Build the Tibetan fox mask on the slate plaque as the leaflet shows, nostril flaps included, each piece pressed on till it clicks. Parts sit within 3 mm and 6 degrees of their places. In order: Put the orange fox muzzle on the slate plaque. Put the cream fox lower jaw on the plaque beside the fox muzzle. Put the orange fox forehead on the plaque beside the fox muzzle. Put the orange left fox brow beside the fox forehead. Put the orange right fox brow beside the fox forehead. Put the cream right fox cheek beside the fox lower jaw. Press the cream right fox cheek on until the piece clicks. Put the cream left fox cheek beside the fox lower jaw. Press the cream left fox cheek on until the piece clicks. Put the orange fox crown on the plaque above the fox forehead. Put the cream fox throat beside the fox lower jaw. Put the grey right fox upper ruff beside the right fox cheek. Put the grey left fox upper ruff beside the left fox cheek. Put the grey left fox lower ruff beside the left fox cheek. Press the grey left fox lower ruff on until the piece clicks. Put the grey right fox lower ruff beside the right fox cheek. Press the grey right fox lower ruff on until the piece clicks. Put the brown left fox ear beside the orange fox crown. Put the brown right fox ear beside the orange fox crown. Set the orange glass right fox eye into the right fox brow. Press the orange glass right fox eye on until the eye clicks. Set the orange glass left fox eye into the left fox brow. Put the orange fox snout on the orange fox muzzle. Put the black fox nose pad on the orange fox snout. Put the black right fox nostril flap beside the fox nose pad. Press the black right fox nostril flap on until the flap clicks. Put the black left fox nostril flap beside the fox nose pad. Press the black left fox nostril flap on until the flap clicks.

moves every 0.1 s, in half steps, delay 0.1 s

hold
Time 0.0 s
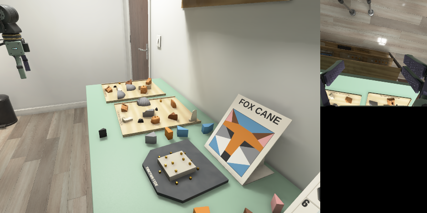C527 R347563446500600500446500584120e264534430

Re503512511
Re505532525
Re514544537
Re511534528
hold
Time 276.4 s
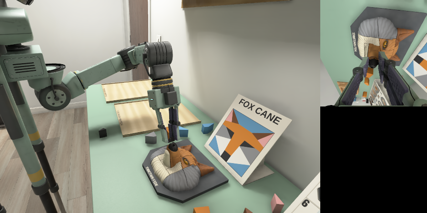C527 R510584364516594470586502552022e465545464

R500506500
R500506500
hold
R500504500
hold
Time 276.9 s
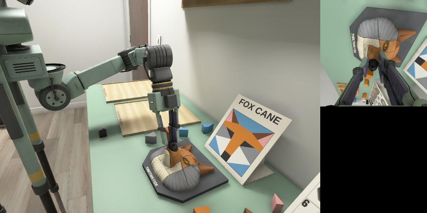C527 R510585364516594470586502552022e466546464

hold
R500502500500500500514
R500500500500500500506
hold
hold
R500498500
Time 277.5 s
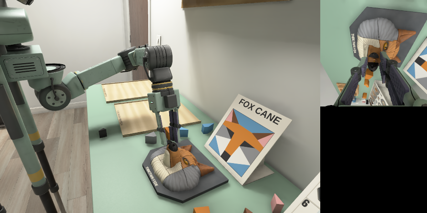C527 R510585364516594470586502552028e465546464

R500490500500498500500
R500484500500496500500
R501482501
R506486503
R513494510e497494500
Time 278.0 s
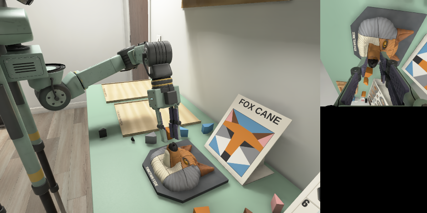C527 R511582364517594470585502553028e465545464

R521500516
R520504517
R514506511
R507508504
R503508500
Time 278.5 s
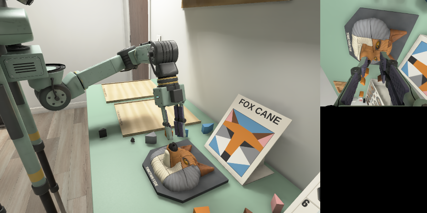C527 R515583368517594470585502553028e465546465

R500508500
R500508500
hold
R500502500
hold
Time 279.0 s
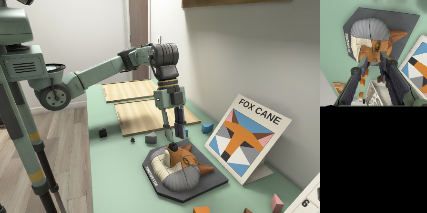C527 R515585368517594470585502553028e465546465

hold
R500502500
R500506500
hold
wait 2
R499476501501500501500
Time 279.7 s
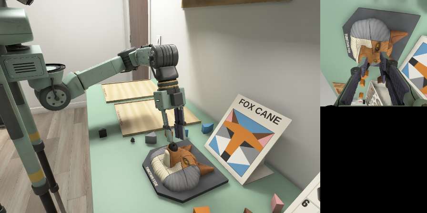C527 R515585368517594470585502553028e465547465

R496452507503500503540e494472494
R480442525508500506540e484460498
R463452548516500507540e474458508
R444466569523500511540e467462518
R436482580527500516537e465466521
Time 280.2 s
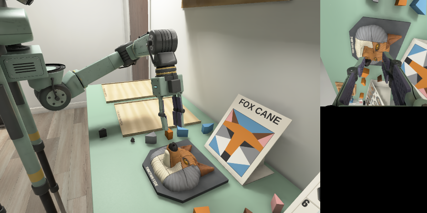C527 R511575373514596476585502553043e462540465

R437502579527500516500e466476522
R443516570525500514500e470486524
R457520553520500511500e479494518
R470518538514500509500e486496511
R484512521
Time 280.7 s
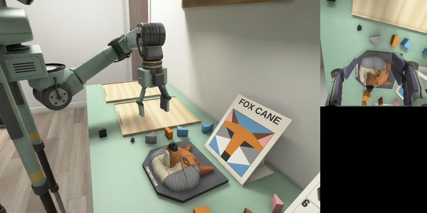C527 R496575392502600497584500554080e454534472

R496504507503500503500
hold
R500500500
B500500499
B495496490
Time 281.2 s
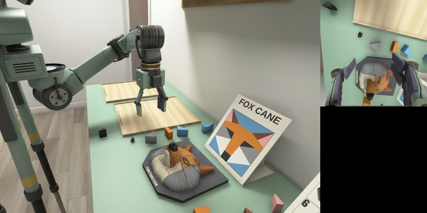C527 R494577394500600500584500554080e453534472

B486489473
B477482456
B471478445
B471478446
B477482455
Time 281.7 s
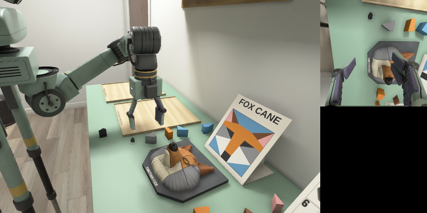C527 R490577362500600500591500542080e460534442

B485487469
hold
hold
hold
hold
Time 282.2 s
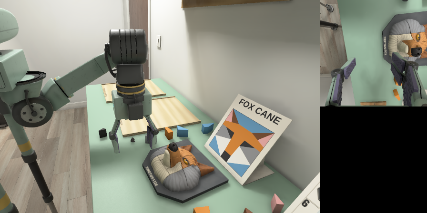C527 R486577345500600500594500535080e462534430

hold
hold
hold
R499500513496514499460
R494500525493532499460
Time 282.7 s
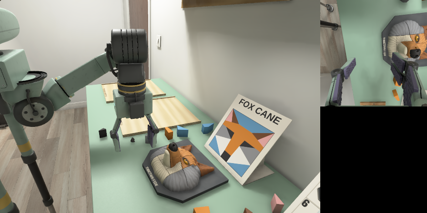C527 R486577346500600500594500535080e462534431

R491500542490546499460
R490502549487558499460e478552558
R488502554486564500464e463538562
R488504556486566503500e453524561
R487504558486566503500e454524553
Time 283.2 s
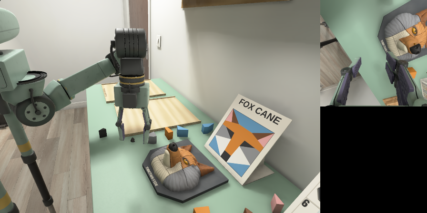C527 R484577357499599490600500492052e457545444

R487508558486568506500e454520548
R485512556487566507500e459514538
R487514558487566510500e460502531
R487514558489566511500e469500522
R487518558491568511500e473492515
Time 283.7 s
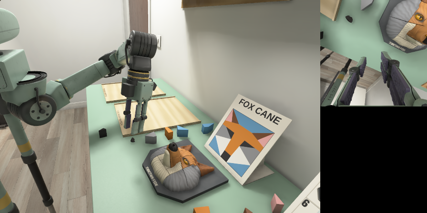C527 R481579372485597481577500436033e445549456

R487520558493568513500e476480510
R487520558494568514500e479470504
R487524561494568514500e489478500
R487532558497566514500e496490499
R488540554499560513500e499488496
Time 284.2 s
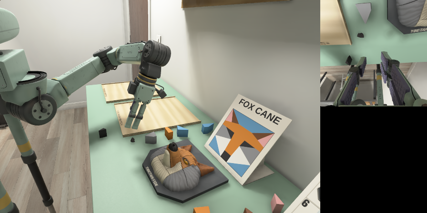C527 R477586389462592492519499402033e439545459

R490546544500550511500e497480494
R494546528501530507500e497480494
R497540511501514501500e499490496
R500522503
R500506500
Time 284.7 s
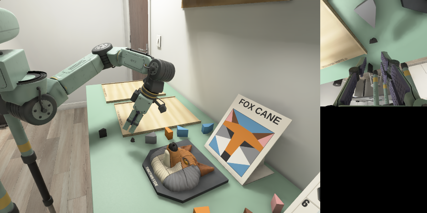C527 R475596397455589505488500401033e438542458

hold
R500500500
R500504500
R501518499
R504532499501502501500
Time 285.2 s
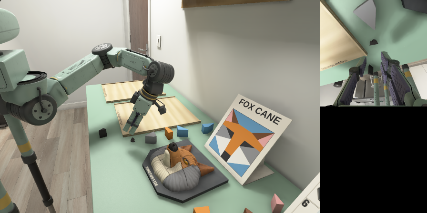C527 R475598397455589505488500401033e439544458

R504538499e511516500
R501538499e506514503
R500538500e501514504
R500536500
R500524500
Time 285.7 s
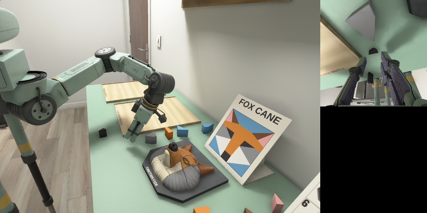C527 R475607397454589506487500401033e441547458

R500510500
hold
hold
R500500500499500499480
hold
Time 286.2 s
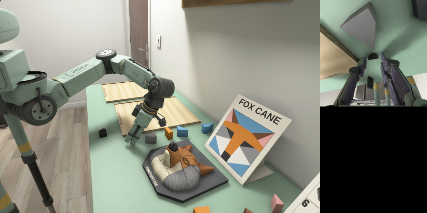C527 R475610397455589506487500401032e441549459

R500500500500500500500
hold
hold
hold
hold
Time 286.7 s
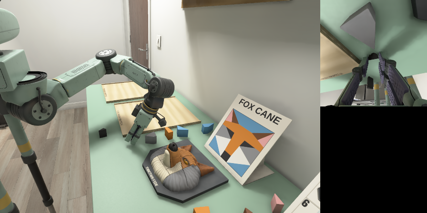C527 R475610397455589506487500401024e441549459

hold
R500476500
R500448500e493472496
R501430501e489462494
R503426509500496497500e483464497
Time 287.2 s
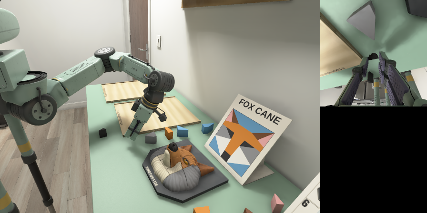C527 R476603397455589506487500401023e440546458

R514436528500486486500e460470511
R527454553499476473500e433476526
R538474575499466462500e412488536
R546490592502458453500e401500539
R549498601509454449500e398502533
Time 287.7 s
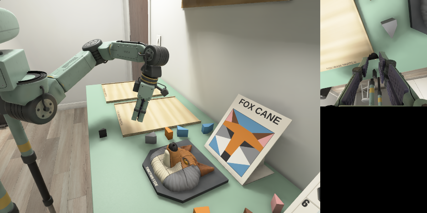C527 R483590413480598497512500401023e421539465

R550498602513454448500e404500525
R550498602517454449500e415498516
R550500605522454451500e433518518
R550500605526454452500e452530517
R549500604530454454500
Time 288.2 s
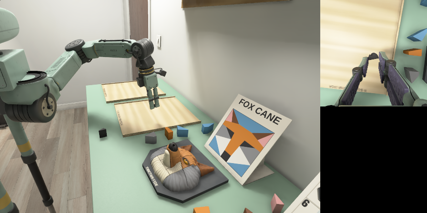C527 R496590440523596515552500415023e402543470

R549498604536454456500
R549496604538454459500
R549496604540454463500e523504500
R547498605543454466500e544518502
R546500606547452471500e566516496
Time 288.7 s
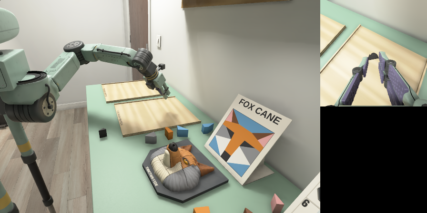C527 R509589468538572558583500445023e404544470

R545498602548454475500e578504488
R545500599550456479500
R542508596548456483500
R533524574540466489500
R525540554533474493500e577528478
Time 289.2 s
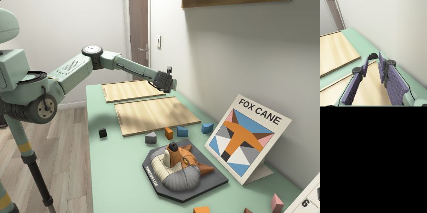C527 R519590492519539590598500479023e421546467

R514558526520486497500e551530486
R507570507e530536496
R501566499e513534501
R500552497e507526501
R500528500
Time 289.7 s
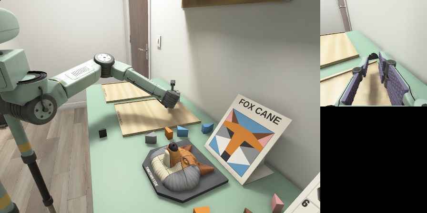C527 R521605498512528595599500487023e433555465

R500508500
hold
hold
R499502487
R496504473
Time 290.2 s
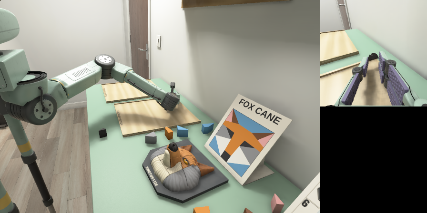C527 R521607497512528595599500487023e434557465

R495504449
R493502431
R491500414
R489498412500500500517e534484478
R489496412e543462466
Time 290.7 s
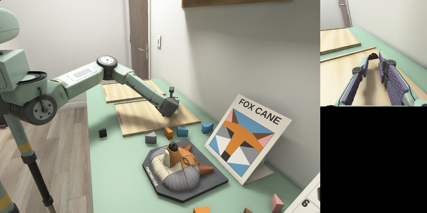C527 R519608480513528595599500487023e437558463

R491488414e544450459
R491480425e536452462
R493470445e521464473
R495460463e509470483
R496456479
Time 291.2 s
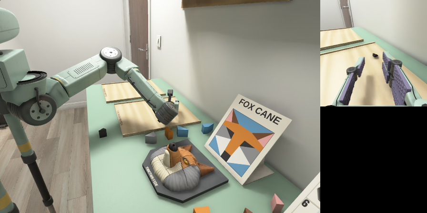C527 R517602462513528595599500486041e445547455

R500470492500498500500
R501488499
hold
hold
R506498483489510503500
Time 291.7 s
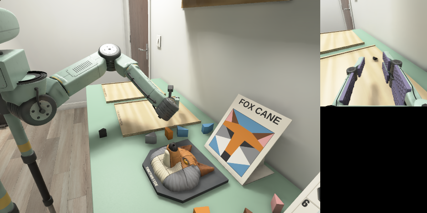C527 R517597460512528595599500487041e445543454

R513498462477522506500
R520496441466532508500
R526496429460538511500
R530496422456542515500
R530496417453546521500e467500518
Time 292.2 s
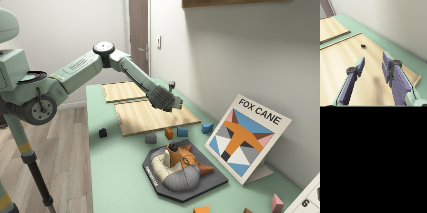C527 R521597446531553579593501463041e439541457

R529496415455546525500e476504515
R529498415457548528500
R527500417462546532500
R527500417464546535500
R529498413464548538500
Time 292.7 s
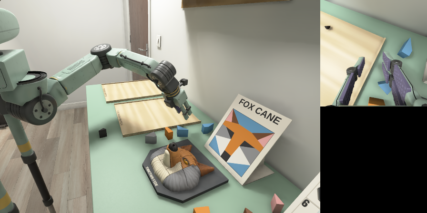C527 R529596422535588533566501425041e438545459

R526496415469546539500
R525496420474544542500e571520455
R523498424479542541500e575512443
R519498434484536535500e568508441
R513498451490528527500
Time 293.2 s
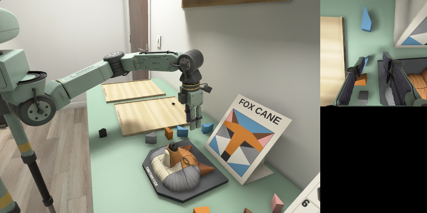C527 R536595401507600502532500405041e456550447

R507498473496516516500
R503500492
hold
hold
B501502501
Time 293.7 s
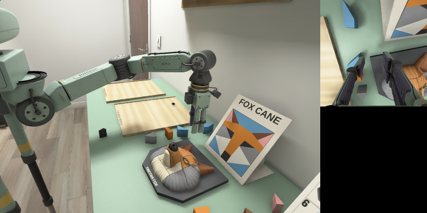C527 R537594398500600500525500403041e460551443

B503507505
B507515511
B510523516
B513530521
B514534524
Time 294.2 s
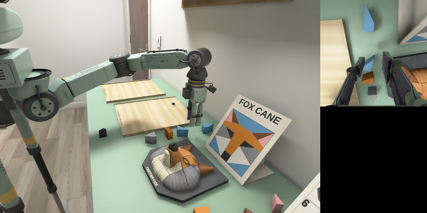C527 R535595416500600500530500405041e457551457

B516538527
B516540527
B517540528
B516538527
B514535525
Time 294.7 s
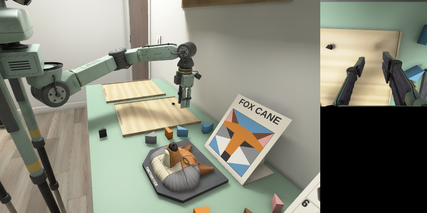C527 R529594454500600500538500408041e448551485

B512530521
B510523516
B507516512
B503508506
hold
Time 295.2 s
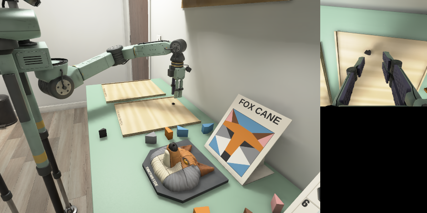C527 R523595480500600500544500410041e439551508

hold
hold
hold
hold
hold
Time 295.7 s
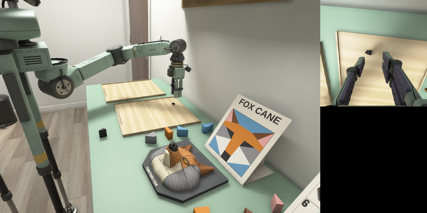C527 R523594479500600500544500410041e439551508

R500518500
R500534500
R500540500
R500530500
R500518500
